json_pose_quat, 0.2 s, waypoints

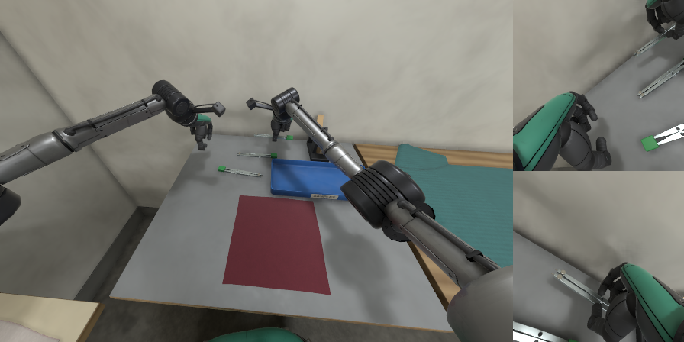R 759 -169 44, 1 1 -100, 96 -28 1, 6, tips 18 32 106, 18 61 108, 6 45 63, -10 42 56, -22 42 51. L 685 90 81, 0 0 -100, -98 22 0, 18, tips 17 -24 106, 17 -70 108, 6 -44 74, -10 -40 66, -22 -39 60. Base. Camera 177 -11 430, 71 -11 -69, -12 -99 3
{"right": {"position": [0.759, -0.169, 0.044], "rotation": [0.001, -0.799, -0.602, -0.009], "gripper": 0.006, "thumb": [0.018, 0.032, 0.106], "index": [0.018, 0.061, 0.108], "middle": [0.006, 0.045, 0.063], "ring": [-0.010, 0.042, 0.056], "little": [-0.022, 0.042, 0.051]}, "left": {"position": [0.685, 0.090, 0.081], "rotation": [0.001, 0.626, -0.780, -0.002], "gripper": 0.018, "thumb": [0.017, -0.024, 0.106], "index": [0.017, -0.070, 0.108], "middle": [0.006, -0.044, 0.074], "ring": [-0.010, -0.040, 0.066], "little": [-0.022, -0.039, 0.060]}, "base": [0.000, 0.000, 0.000]}

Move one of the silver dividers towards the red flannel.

{"right": {"position": [0.729, -0.186, 0.062], "rotation": [0.001, -0.796, -0.605, -0.009], "gripper": 0.000, "thumb": [0.018, 0.036, 0.104], "index": [0.019, 0.053, 0.104], "middle": [0.006, 0.045, 0.062], "ring": [-0.010, 0.043, 0.056], "little": [-0.021, 0.041, 0.051]}, "left": {"position": [0.685, 0.089, 0.080], "ring": [-0.010, -0.040, 0.065], "little": [-0.021, -0.040, 0.060]}}
